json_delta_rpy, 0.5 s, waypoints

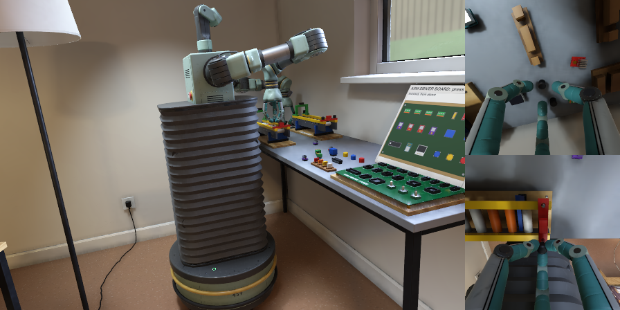R 316 -40 865, 1 0 -100, -49 -87 0, 10, tips 0 -14 146, 11 7 146, -11 6 145. L 590 448 774, 0 0 -100, -22 97 0, 36, tips 0 26 146, 23 -13 147, -22 -13 147. Base. Camera -253 -1479 1093, 23 94 -24, 96 -26 -10

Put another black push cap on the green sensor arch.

{"right": {"position": {"x": -0.5, "y": -1.8, "z": -1.7}, "rotation": {"roll": -0.2, "pitch": -0.8, "yaw": 0.0}, "grip": 0.00, "thumb": {"thumb_x": 0.0, "thumb_y": 9.2, "thumb_z": -4.7}, "index": {"index_x": -13.4, "index_y": -8.2, "index_z": -8.0}, "middle": {"middle_x": 12.6, "middle_y": -7.0, "middle_z": -7.0}}, "left": {"position": {"x": -0.2, "y": -0.2, "z": -3.4}, "rotation": {"roll": -0.1, "pitch": -0.2, "yaw": 0.0}, "thumb": {"thumb_x": 0.0, "thumb_y": -0.5, "thumb_z": 0.7}, "index": {"index_x": -1.0, "index_y": 0.5, "index_z": -0.5}, "middle": {"middle_x": 1.0, "middle_y": 1.0, "middle_z": -0.5}}, "base": {"forward": -0.1, "left": -0.1, "turn_left": 0.0}}
